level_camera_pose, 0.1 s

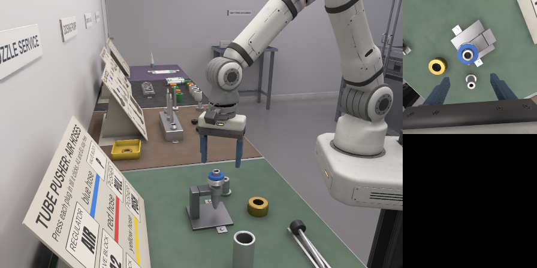R 52 368 742, -1 100 0, -96 0 27, 78. Base. Camera 508, 0 37 93, 100 0 0
R513592435499600500404500527078 B500500500

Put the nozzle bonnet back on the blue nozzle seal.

R516599444499600500404499528078
